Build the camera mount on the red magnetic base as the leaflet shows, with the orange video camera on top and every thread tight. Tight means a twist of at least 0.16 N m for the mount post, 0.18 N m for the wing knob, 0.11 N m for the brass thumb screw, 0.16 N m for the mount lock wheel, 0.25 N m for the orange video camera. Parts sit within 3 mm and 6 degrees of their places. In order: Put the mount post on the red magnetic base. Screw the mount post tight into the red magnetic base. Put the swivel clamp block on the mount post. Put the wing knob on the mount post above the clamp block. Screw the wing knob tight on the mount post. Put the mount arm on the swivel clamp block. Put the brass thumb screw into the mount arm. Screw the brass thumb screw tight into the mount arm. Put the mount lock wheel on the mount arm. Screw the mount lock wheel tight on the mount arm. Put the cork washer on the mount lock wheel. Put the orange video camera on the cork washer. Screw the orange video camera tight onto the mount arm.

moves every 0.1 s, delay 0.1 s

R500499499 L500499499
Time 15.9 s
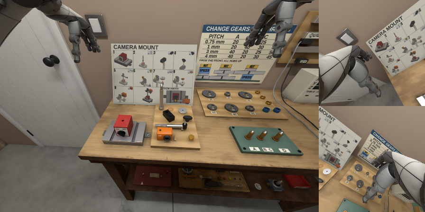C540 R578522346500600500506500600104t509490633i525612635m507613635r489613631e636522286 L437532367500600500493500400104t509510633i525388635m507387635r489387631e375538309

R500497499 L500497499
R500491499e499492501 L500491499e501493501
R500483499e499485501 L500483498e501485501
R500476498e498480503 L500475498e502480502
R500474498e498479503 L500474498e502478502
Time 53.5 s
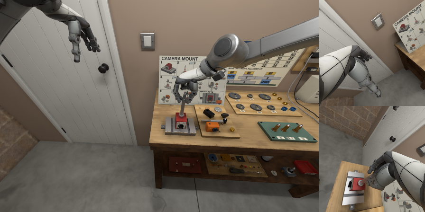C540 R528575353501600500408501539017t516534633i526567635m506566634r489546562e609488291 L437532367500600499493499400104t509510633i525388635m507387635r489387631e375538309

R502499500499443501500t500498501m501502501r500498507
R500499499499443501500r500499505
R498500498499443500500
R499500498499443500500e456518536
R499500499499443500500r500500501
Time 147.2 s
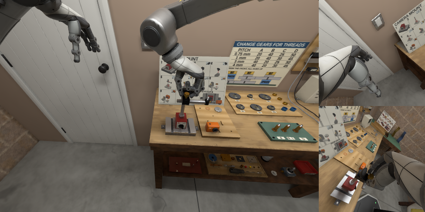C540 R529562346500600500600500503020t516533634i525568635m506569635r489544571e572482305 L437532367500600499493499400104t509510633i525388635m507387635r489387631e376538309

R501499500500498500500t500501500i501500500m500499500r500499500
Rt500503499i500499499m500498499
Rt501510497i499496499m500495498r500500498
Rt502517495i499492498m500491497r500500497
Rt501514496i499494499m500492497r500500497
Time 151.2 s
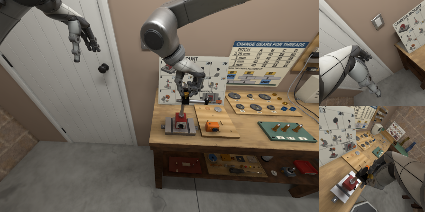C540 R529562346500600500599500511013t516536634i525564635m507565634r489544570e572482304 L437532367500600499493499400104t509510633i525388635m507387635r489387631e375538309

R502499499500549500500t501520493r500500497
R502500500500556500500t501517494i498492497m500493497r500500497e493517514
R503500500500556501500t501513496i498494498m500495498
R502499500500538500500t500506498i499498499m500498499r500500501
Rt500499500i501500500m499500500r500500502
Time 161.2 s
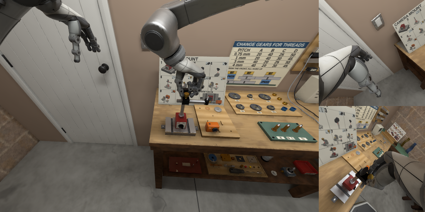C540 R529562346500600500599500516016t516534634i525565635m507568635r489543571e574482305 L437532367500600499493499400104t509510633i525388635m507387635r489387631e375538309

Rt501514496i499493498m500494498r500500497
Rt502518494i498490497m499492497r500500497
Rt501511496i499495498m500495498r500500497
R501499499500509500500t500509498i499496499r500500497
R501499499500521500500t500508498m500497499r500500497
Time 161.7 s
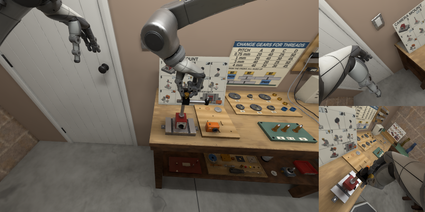C540 R529563346501600500599500516012t516536634i525563635m507566635r489544568e573482304 L437532367500600499493499400104t509510633i525388635m507387635r489387631e375538309

R501499499501536501500t500508498r500500497
R501500499501549501500t500508498i500497499r500501497e489515513
R502500499500556500500t500507498r500501497
R501500499499555500500t500505498i500497499m500498499
R501500499499537500500t500502500i499499500m500499500r500499500
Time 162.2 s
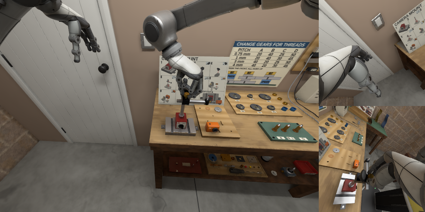C540 R529562345500600501585500447013t516536634i526564635m507566635r489545563e569487309 L437532367500600499493499400104t509510633i525388635m507387635r489387631e376538309

Rt500499500i499500500m500499500r500499502
R501499498500493501500m500500499e496498500
R501499499501479501500t500499500i500501500m500501500
R500500499501464500500t500499500i500501500m500502500
R500500499500451500500t500497500i500502500m500503500
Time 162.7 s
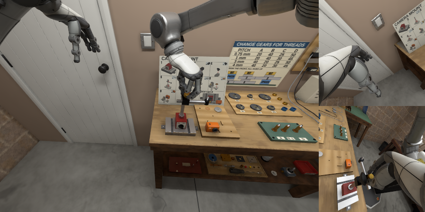C540 R529563345500600500574500433015t516535634i525565636m507567635r489544564e570489310 L437532367500600499493499400104t509510633i525388635m507387635r489387631e375538309

R501499498500444500500i500503500m500504500e505486488
R501498498500444500500t500501500i500499500m500499500r500499507
R501498497500461500500t501504500m500495500
R501498498501485500500m500495500r500500505
R501499500501507500500t500503499i500497499m500499499
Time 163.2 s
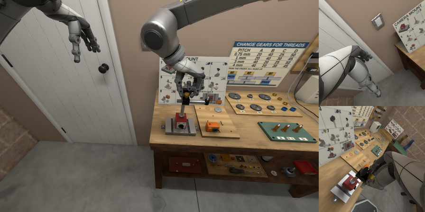C540 R529563346500600499599500514017t516534634i525566636m507568635r489543570e574483305 L437532367500600499493499400104t509510633i525388635m507387635r489387631e375538309

R501500500500521500500t501511497i499494498m500498498r500501498
R501500500500536500500t501516495i499492497m500495497r500500497e485509510
R502499499500549500500t501516495m500493498r500500497
R502499499500556500500t501514495i499493498r500500497
R502499499500556500500t501512496m499494498e500517513
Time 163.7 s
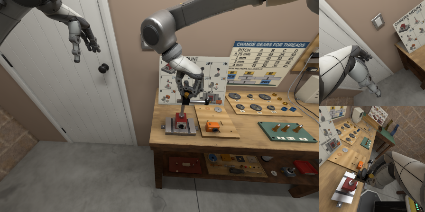C540 R529563345500600500594500467012t516537634i526564635m507566634r489543568e570486308 L437532367500600499493499400104t509510633i525388635m507387635r489387631e376538309

R502499499500538500500t500505499i499497499m500498499r500500499
Rt500499500i500500499m500500499r500500502
R501499498500493501500i500501500m500501500
R501499499500479501500t500499500i500501500m500501500
R501499499500464500500i500501500m500502500
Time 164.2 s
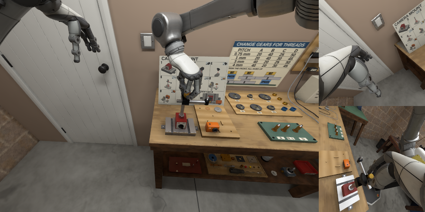C540 R529563345500600500567500426014t516536634i526565635m507567634r489544568e570490311 L437532367500600499493499400104t509510633i525388635m507387635r489387631e375538309

R501499498500451500500t500498500i500502500m500503500e497488491
R500499497500444500500
R500498497501444500500i500500501m500500501r500500503
R501498498501461499500i500498500m500496500e510491490
Rt500499500m500496500
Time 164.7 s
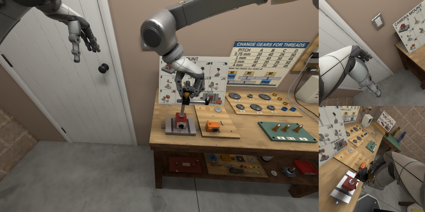C540 R529563345500600500600500503019t516533634i526567635m507570635r489544569e573484306 L437532367500600499493499400104t509510633i525388635m507387635r489387631e376538309

R501500500500507500500t500501500m500499500
R500500500500521500500t501510498i499495499m500498499r500500498
R501500500500536500500t502521494i498490497m500493497r500500497
R502500499500549500500t503527489i497487495m499488494r500500497e488514514
R502500499500556501500t502522491m499490495r500500497
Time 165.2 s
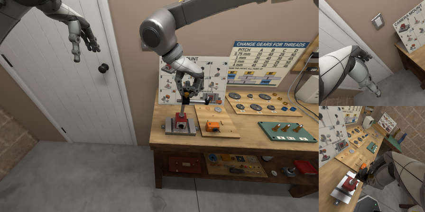C540 R529562346500600500599500487012t516537634i526563635m507567635r489544569e571485307 L437532367500600499493499400104t509510633i525388635m507387635r489387631e376538309

R502500499500556500500t501518494i498490497m500491497
R502499498500538500500t500507498i500495499m500496499r500500499
Rt500499500i501500500m501500500r500500502
R501500498500493501500t500499500i500501500m500501500e496499500
R501500499500479501500m500501500
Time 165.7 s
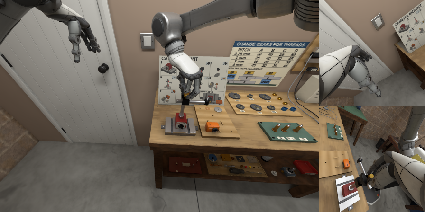C540 R528562345501600500563499423012t516537634i526564635m507567635r489544567e571491311 L437532367500600499493499400104t509510633i525388635m507387635r489387631e375538309

R500500498500464500500t500499500i500501500m500501500
R501500498500451500500t500498500i500502500m500502500
R501499498500444500500m500502500e505485487
R501498498501444500500t500498501i500499500m500500501r500500503
R500498497501462500500m500496501
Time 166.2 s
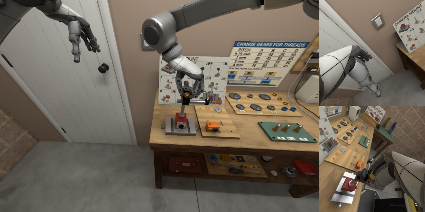C540 R529563345500600499598500482018t516534634i526566635m507569635r489544569e571485307 L437532367500600499493499400104t509510633i525388635m507387635r489387631e376538309

R501498498
R501499500500506500500t501509498i499496499m500497498r500500499
R500500500500520500500t502520494i498491497m500493496r500500497
R500500499500536500500t502523493i498489497m500491496r500500497e481505507
R502499499500549500500t501518494i499491497m499492497r500500497e479504507
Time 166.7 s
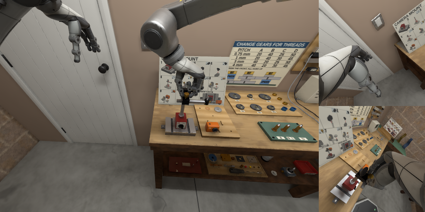C540 R529563346500600500600500502013t516536634i525564635m507566635r489544570e573484306 L437532367500600499493499400104t509510633i525388635m507387635r489387631e375538309

R502499499500556500500t501514495m499493497r500500497
R502499499500556500500t500510497i499494498m500495498e499516513
R502499499500538500500t500504499i499498499m500498499r500500501
Rt500500501i499500500m501500500
R501499499500493501500t500499500i500501500m500501500
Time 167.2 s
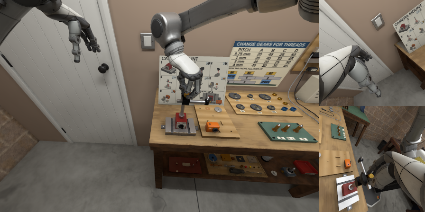C540 R529563345501600500565499424012t516536634i526563635m507566635r489544567e568488309 L437532367500600499493499400104t509510633i525388635m507387635r489387631e375538309

R501499499500479501500i500501500
R501500499500463500500i500501500m500501500e494492494
R500500498500450500500t500498500i500502500m500502500
R500498497501444500500t500497500i500503500m500504500
R501498497501444500500t500501500i500499500m500500501r500500503e512485485
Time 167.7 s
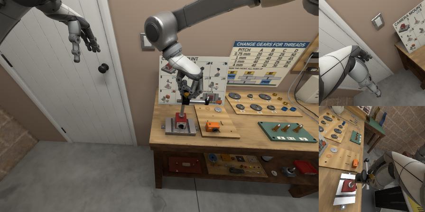C540 R529563345500600499593500462016t516535634i526566635m507568635r489544568e568484307 L437532367500600499493499400104t509510633i525388635m507387635r489387631e376538309

R502498498501462499500i499499500m500499500
Rt501512497i499494498m500494498r500500501
R500499500t502522492i498490496m499490495r500500497
R500500500500500500500t503525491i498488496m499490496
Rt502522492i498490497r500500497
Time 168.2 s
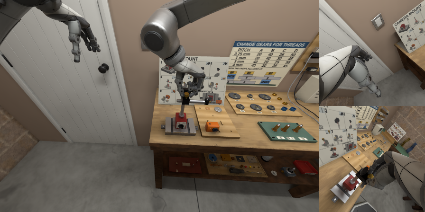C540 R529563346500600500599500516012t516536634i525564634m507566634r489544569e572480303 L437532367500600499493499400104t509510633i525388635m507387635r489387631e376538309

Rt502521492r500500497
R502499499500501500500t501519493i499491497m500493497r500500497
R502499499500509500500t501517494i499492497m500494498r500501497
R502499499500521500500t501516495i499493498m500495498r500501497
R502499499500536501500t500514495i499494498m500496498r500501497
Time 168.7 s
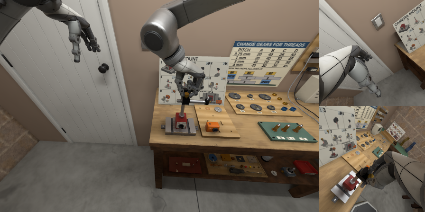C540 R529562346501600500599499511011t516537634i526563635m506565634r489544564e571480303 L437532367500600499493499400104t509510633i525388635m507387635r489387631e376538309

R502499499500549501500t500513496i499495498e488515515
R502500499500556500500t500511496m500497498r500501498
R502499499500556500500t500509497i499496499m500497499
R502499499500538500500t500504499i500498500m500499500r500501500
Rt500499500i500499500m500499500r500499501
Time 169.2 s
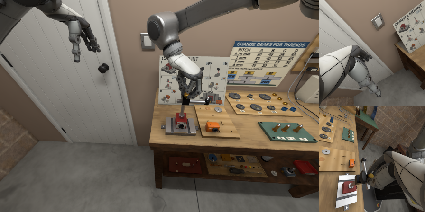C540 R529563345501600500573500432012t516537634i526564635m506566634r489546561e569487309 L437532367500600499493499400104t509510633i525388635m507387635r489387631e376538309

R501499498500494501500i500501500m500500499e496499500
R501499499500479501500m500501500
R500499499500464500500t500499500i500502500
R500500498500451500500t500498500i500502500m500503500e498489491
R501499498500444500500
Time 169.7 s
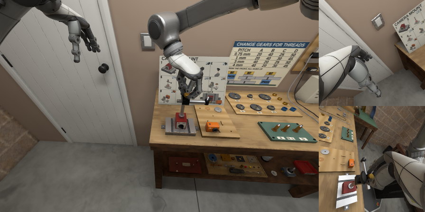C540 R529563345500600500583500445015t516535634i526566635m506568634r489545562e568486308 L437532367500600499493499400104t509510633i525388635m507387635r489387631e375538309

R501498498501444500500t500500501i499500500m501501501r500499508
R501498498501462500500t500503500i500498500m501498501r500499510
Ri500498500r500499508
R501499499500507500500t500501500m500496500e493501502
R501500500500522500500t501507498i499498499m500499499r500500499
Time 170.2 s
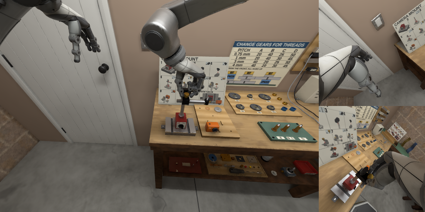C540 R529562346500600500599500516016t516534634i526566635m507568635r489544571e573481304 L437532367500600499493499400104t509510633i525388635m507387635r489387631e375538309

R501500499500536500500t501515495i499495498m499496498r500500497
R502500499500549500500t502519494i499493498m499493497r500500497e487515515
R502499499500556500500t501518494i499492498m499492497r500500497
R502499499500556500500t501515495i498493498m500493497
R502499499500538500500t500506498i499497499m500497499r500500499
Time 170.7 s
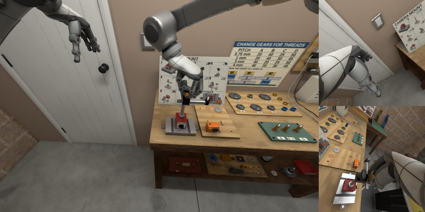C540 R529563345500600500585500448011t517538634i526564635m506567634r489543568e568485308 L437532367500600499493499400104t509510633i525388635m507387635r489387631e376538309

Rt500499500i500500499m500501500r500500502
R501499498500493501500t500499500i500501500r500500502e496500500
R501500499500479501500t500499500i500501500m500501500
R500500498500464500500t500499500i500501500m500501500
R501499498500451500500t500499500i500502500m500502500e498488491
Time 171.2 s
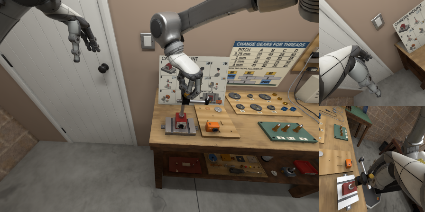C540 R529562346500600500574500433015t516536634i526566635m506568635r489543569e568487309 L437532367500600499493499400104t509510633i525388635m507387635r489387631e375538309

R501498498500444500500t500499500
R500498497501444500500t500498501i500501501m501500501r500500502
R501498497501462500500i500497501m501497501e511491490
Rt500499500i500497500m500496500r500500502
R501500500500507500500t500504499m500499499
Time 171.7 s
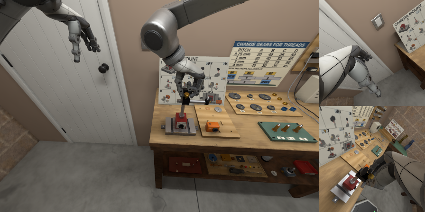C540 R529563346500600500599500514018t516533635i526567636m507569635r489543570e572480303 L437532367500600499493499400104t509510633i525388635m507387635r489387631e376538309

R500500500500521500500t501510498i499496499m500497499r500500499
R500500500500536500500t501515496i499495498m500495498r500500497
R502500499500549500500t502518494i499491497m499491497e487514514
R502500499500556500500t501514495i499492497m499492496r500500497
R502499499500555500500t501511497i499494498m500494497
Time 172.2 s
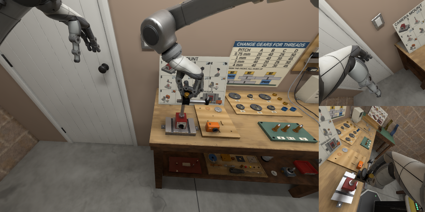C540 R529563345500600500594500467012t516538634i526564635m507567635r489543569e568484307 L437532367500600499493499400104t509510633i525388635m507387635r489387631e376538309

R502499499500537500500t500504499i499498499m500498499r500500499
Rt500499500i500501500m500500501r500500502
R501499498500494501500i500501500m500501500r500500502
R501499498500479501500t500499500i500501500e495496498
R501500498500464500500i500501500m500502500
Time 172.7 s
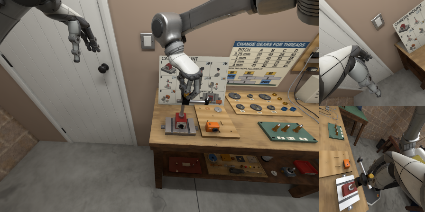C540 R529563345500600500567500426014t516536634i526566635m507568635r489543569e569488310 L437532367500600499493499400104t509510633i525388635m507387635r489387631e375538309

R501499498500451500500t500498500i500502500m500503500
R501499498500444500500i500503500e504486487
R501498498501444500500i500499500m500499500r500500502
R501498498501461500500i500497500m500496500
R501498498501485500500m500496500r500500502
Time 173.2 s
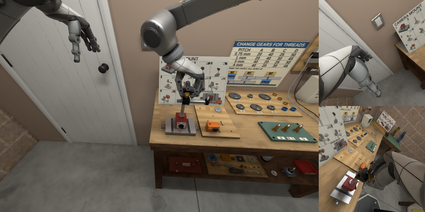C540 R529563345500600500600500503019t516534634i526568635m507570635r489543569e571481304 L437532367500600499493499400104t509510633i525388635m507387635r489387631e376538309

R500500499500507500500t500502500i499500500m500499500
R500500500500521500500t501512497i499496498m500496498r500500499
R501500500500536500500t502521493i498491497m500492496r500500497e485510511
R502499499500549500500t502525491i498488496m499489495
R502499499500555500500t502522492i498490497r500500497
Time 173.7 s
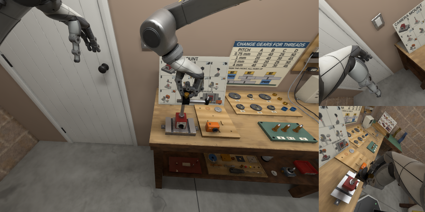C540 R529563345500600500599500486012t516537633i525564634m507567635r489543570e569482305 L437532367500600499493499400104t509510633i525388635m507387635r489387631e376538309

R502499499500556500500t501518493i499491497m499491496e501517514
R502499499500538500500t500507498i499496499m500496499r500500499
Rt500499500i500501500m501500500r500500502
R501499498500493501500t500499500m501501500r500500502
R501499499500478501500t500499500i500501500
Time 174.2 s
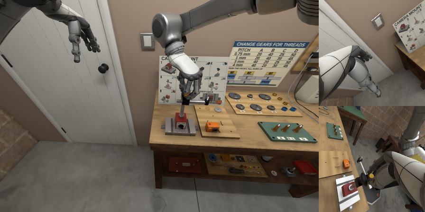C540 R529563345501600500563500422012t516537634i526565635m506567635r489543567e569488310 L437532367500600499493499400104t509510633i525388635m507387635r489387631e375538309

R501500498500463500500t500499500i500501500m500501500e494492494
R500499498500451500500t500499500i500502500m500502500
R500499497500444500500i500501500
R501498498500444500500t500498500m500500501r500500502e512485486
R502498498501462500500i500498500m500496500
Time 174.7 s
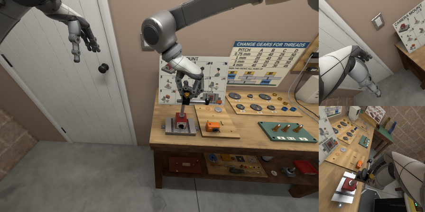C540 R529563345500600500598500482017t516535634i526567635m507570635r489543569e570483306 L437532367500600499493499400104t509510633i525388635m507387635r489387631e376538309

R501498498501485500500m500495500r500500502
Rt501509498i499497499m500497498r500501500
Rt502521494i498492497m499493496r500500497
Rt503529489i498487495m499488494
R502499499t502526489r500500497
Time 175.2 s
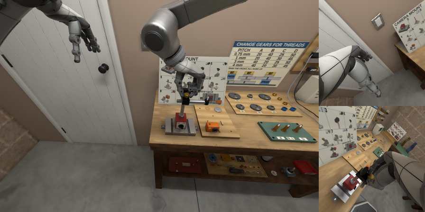C540 R529563345500600500599500516013t516537633i525565634m507566634r489544570e572480303 L437532367500600499493499400104t509510633i525388635m507387635r489387631e375538309

Rt502523491r500500497
R502499499500509500500t501516495i499492498m500492497r500500497
R502499500500521500500t501517494r500500497
R502500500500536500500t501517494r500501497
R502500500500549500500t500515495i498494498m500493497r500501497e487516515
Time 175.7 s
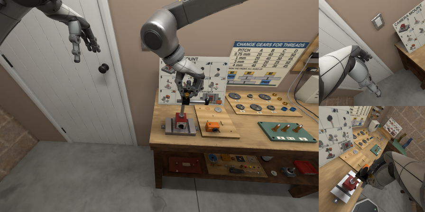C540 R529563346500600500600500501011t516537634i526564635m506566634r489544565e571482304 L437532367500600499493499400104t509510633i525388635m507387635r489387631e376538309

R502500500500556500500t500513496i498495498m500494498r500501497
R502500499500556500500t500510497i499496498m500495498
R502499499500538500500t500504499i500498499m500498499r500500501e502512509
Rt500500499i501499500m500500499
R501499498500494501500t500499500i500500501m500500499
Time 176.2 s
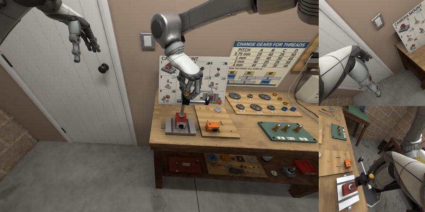C540 R529563345501600500565500424012t516537634i526564635m507566635r489545561e569488310 L437532367500600499493499400104t509510633i525388635m507387635r489387631e375538309

R501500499500480501500i500501500m500501500
R500500499500464500500e494493495
R500499498500451500500t500498500i500503500m500502501
R500499497500444500500m500502500e504485487
R501499498501444500500t500499501i500500501m500501501r500499508
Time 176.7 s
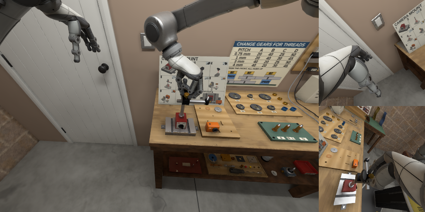C540 R529563345500600500592500462016t516535634i526566635m507568635r489545563e569485307 L437532367500600499493499400104t509510633i525388635m507387635r489387631e376538309

R501498498501462499500t500502500i500497500m500496500r500499509
Rt501508498i499496499m500496499r500499506
R501499499500507500500t502521493i498490496m500490496r500500498
R501500500500521500500t503526490i498488495m499489495
R501500499500536500500t502523491i498489496r500500497
